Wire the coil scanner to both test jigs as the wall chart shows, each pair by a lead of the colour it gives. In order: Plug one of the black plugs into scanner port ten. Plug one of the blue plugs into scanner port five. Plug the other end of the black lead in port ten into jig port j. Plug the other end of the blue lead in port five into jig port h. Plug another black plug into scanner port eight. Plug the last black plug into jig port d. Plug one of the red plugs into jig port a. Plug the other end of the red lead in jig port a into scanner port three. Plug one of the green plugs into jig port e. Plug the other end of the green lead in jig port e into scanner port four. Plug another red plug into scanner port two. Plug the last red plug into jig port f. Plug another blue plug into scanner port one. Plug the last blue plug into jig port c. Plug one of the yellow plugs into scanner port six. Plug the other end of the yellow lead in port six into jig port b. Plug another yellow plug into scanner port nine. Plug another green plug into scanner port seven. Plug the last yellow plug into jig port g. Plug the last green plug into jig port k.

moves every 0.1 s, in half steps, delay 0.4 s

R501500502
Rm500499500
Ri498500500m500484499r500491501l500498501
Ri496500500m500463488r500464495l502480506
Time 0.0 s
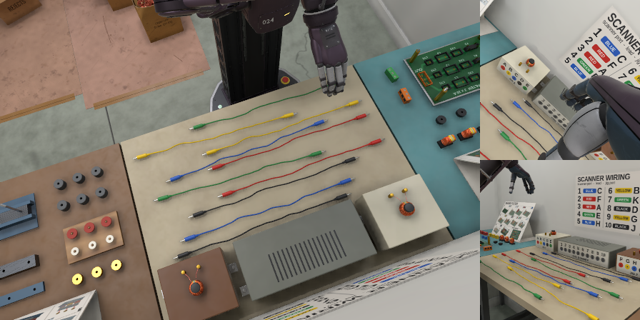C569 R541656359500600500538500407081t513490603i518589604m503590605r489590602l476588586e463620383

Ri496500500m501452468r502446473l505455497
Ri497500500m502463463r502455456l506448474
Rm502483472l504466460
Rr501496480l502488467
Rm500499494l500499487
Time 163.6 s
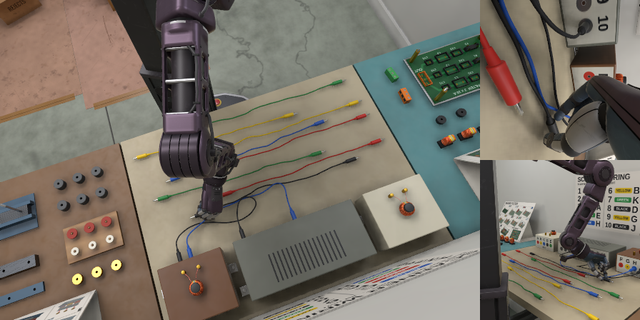C569 R462737301441578480531500405009t512524605i513555605m506536563r492534556l482533550e468640307

R501500502
hold
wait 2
R501502502
hold
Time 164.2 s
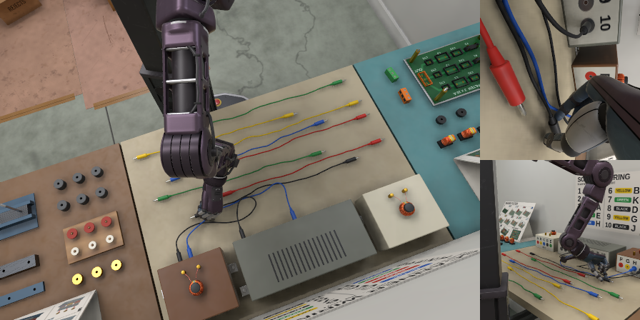C569 R462738301441578480531500405009t512524605i513555605m506536563r492534556l482533550e468641308

hold
Rt501499500
hold
hold
Rt501505500i501495500
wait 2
Rt501505500i501493500
Rt500505500i501493500
R499500503t500505500i501492499
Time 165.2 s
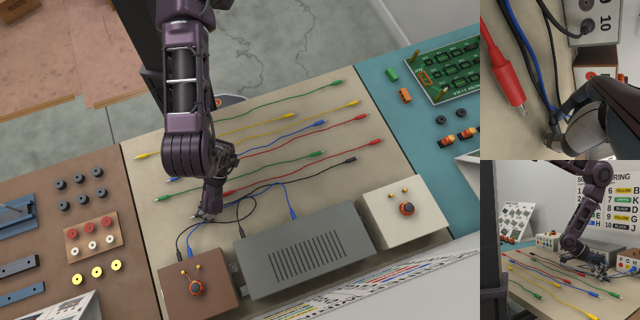C569 R462738301441578480531499405008t512525605i513555606m506536563r492534556l482533550e468641308

Rt500505500i501489499
Rt501505498i502489497m499500499
Rt501510497i502485496m500500497r500500497l500500498
hold
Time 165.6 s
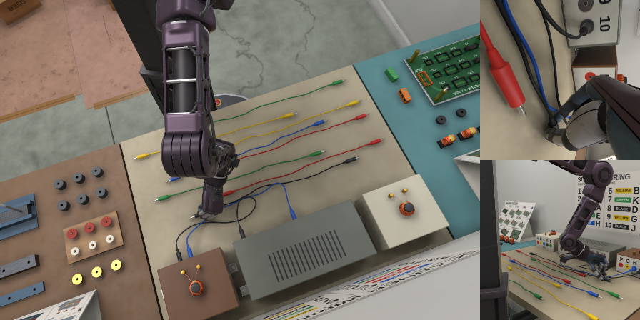C569 R462738300441578480531499405002t512530605i513553607m506536563r492534556l482533550e469641308

Rt501511497m500500497
R501498502m500500497r500500498l500500498
R501494502501498497500r500500498
R501490502502496495500
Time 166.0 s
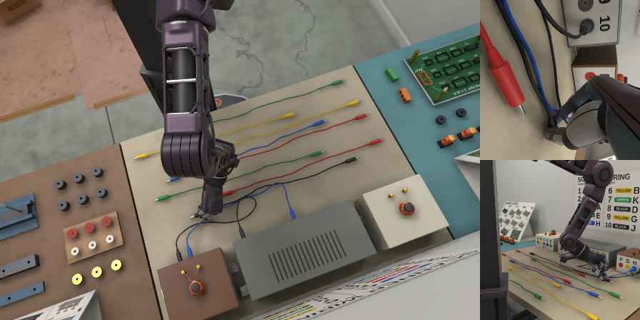C569 R462738300441578480531499405000t512530605i513550607m505537561r492534554l482533549e468641308

R499482503503490492500t501509498i502489497m500500497r500500498l500500498
R502476504505486491500t501508498i502490497m500501498r500501498
R506472504505478491500m500500499l500501499
R509474505503474492500t501509497i502489497m500500501r499501500
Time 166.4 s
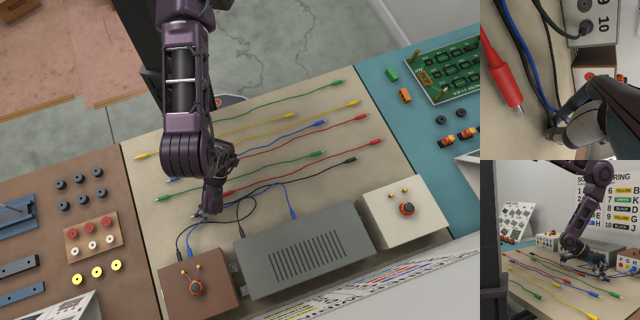C569 R462737300442579480532499405000t512530605i513549607m505537558r492534552l482533547e468640308

R511474504504470494500
R511474504504468494500
R513476505502468495500
R517482508501468497500
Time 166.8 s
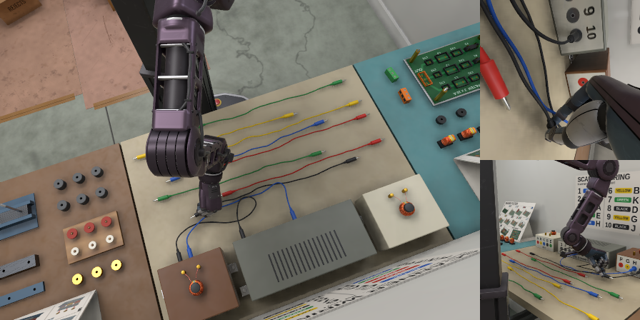C569 R463733301449583476542500409001t512529606i514549607m505537556r492535550l482534545e464636306

R523488507499470498500
R528492507498468501500
R529496506496468502500
R530498508496468502500
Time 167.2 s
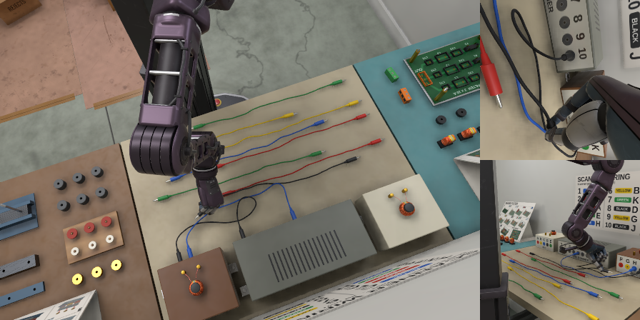C569 R465728301458585468560500420001t512529605i514548607m505537557r491535550l482534546e459630306

R528500509496468502500
R528498509496468502500
R528498509496468500500
R530498508496470500500
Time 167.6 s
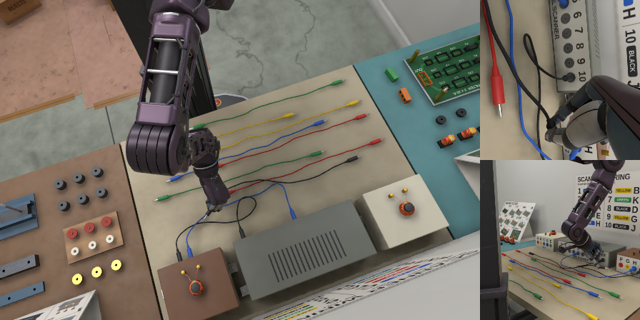C569 R470727302465584459576499435001t512529605i514548607m505537557r491535550l482534546e457629306

R530498508496468502500
R529498506496468502500
R528496507496468502500
R528498507496468502500
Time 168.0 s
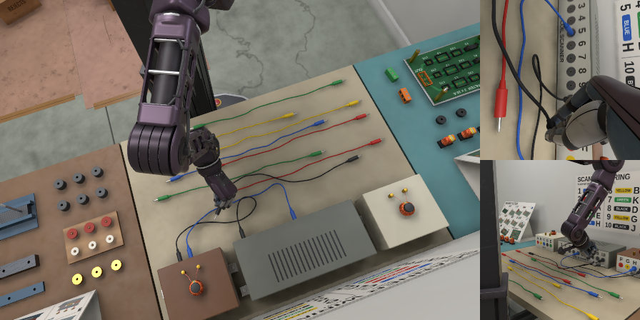C569 R476727304475583450588498452001t512529605i514548607m505537557r491535550l482534546e458630306

R528498509496470502500
R528498509496470502500
R528498509496470502500
R529498506496468502500
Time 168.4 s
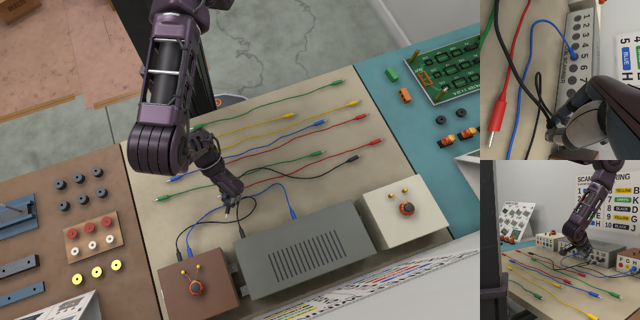C569 R482726305485581444596499472001t512529605i514548607m505537557r491535550l482534546e458630306

R529498504498468501500
R529500502498468501500
R531506492497468499500
R534512484497468499500
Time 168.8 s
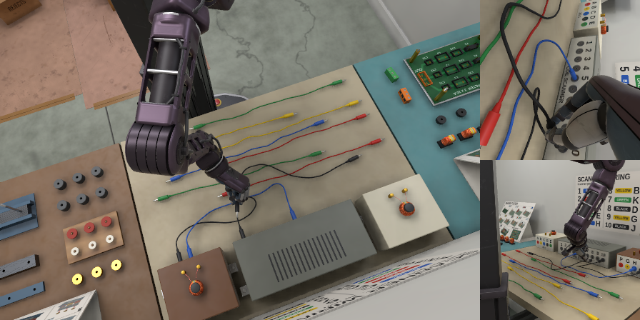C569 R487726306496580440600499492001t512529605i514548607m505537557r491535550l482534546e457629306

R530514479500470500500
R526514481501476502500
R522512481500482500500
R519510480500486500500
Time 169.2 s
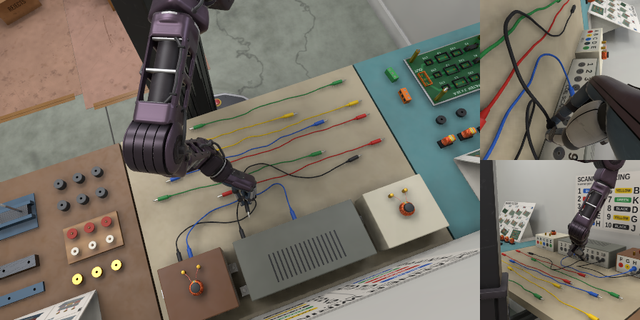C569 R493727305509578439599500514001t512529605i514548607m505537557r491535550l482534546e457628306

R514506482
R508502485
hold
R502500499
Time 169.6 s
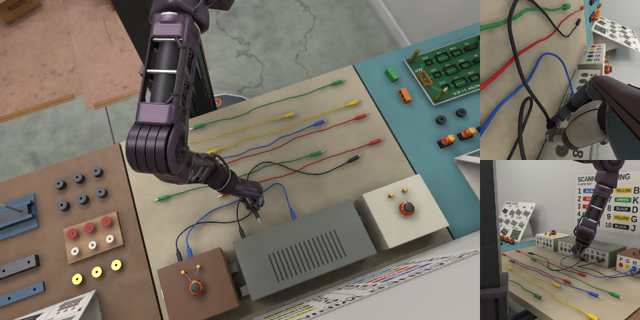C569 R498730301518578441596500529001t512529605i514548607m505537557r491535550l482534546e458629306

hold
R501500502
hold
R503498501500502500500
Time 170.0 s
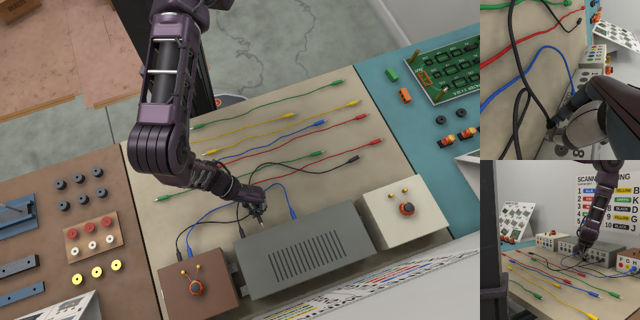C569 R499730298519579441595500531001t512529605i514548607m505537557r491535550l482534546e458629306

R503498501500506500500
R504496500499510498500
R506496499497512499500
R505498497498510501500
R505498496
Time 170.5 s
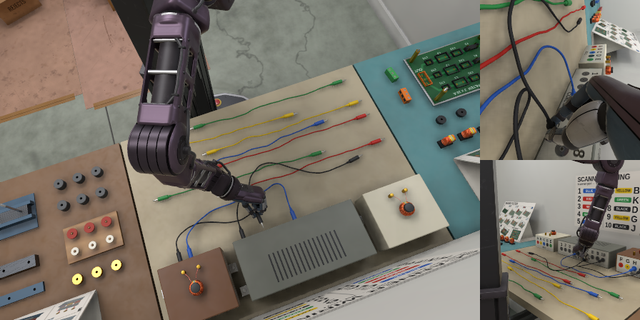C569 R499731298519579441595500531001t512529605i514548607m505537557r491535550l482534546e458629306

R505498496500502500500
R505498496
R503498496
R502500495
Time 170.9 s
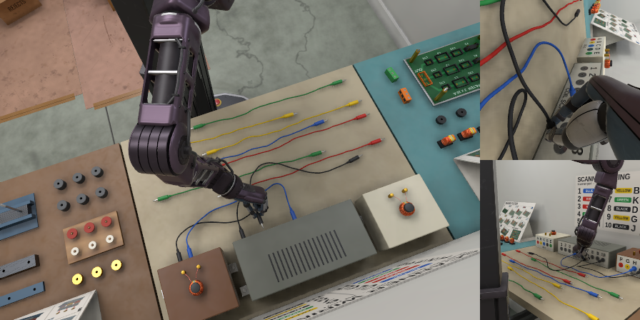C569 R500730298515578439597500524001t512529605i514548607m505537557r491535550l482534546e459630306

R502500495
R503500496
R503498496
R503498496
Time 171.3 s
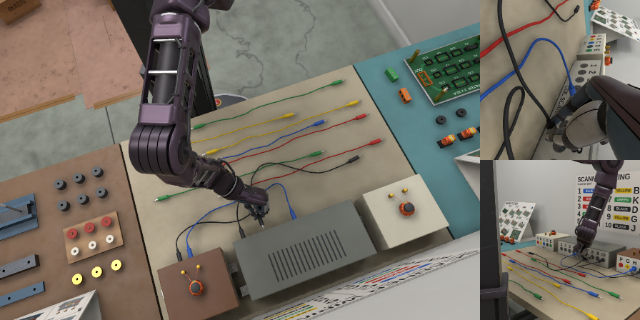C569 R501730297515578439597500523001t512529605i514548607m505537557r491535550l482534546e459629306

R503498496
R503500496
R503500496
R505500496
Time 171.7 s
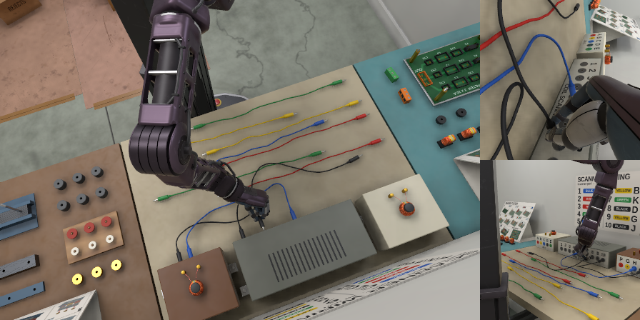C569 R501730296515578439597500523001t512529605i514548607m505537557r491535550l482534546e459629306

R504498494
R504498494
R499500503
R500500504
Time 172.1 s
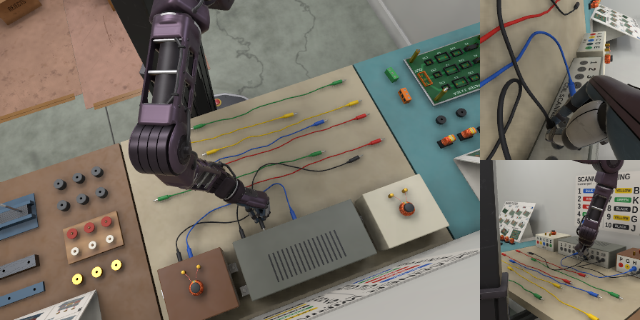C569 R501730295515578439597500523001t512529605i514548607m505537557r491535550l482534546e459629306

hold
hold
hold
hold
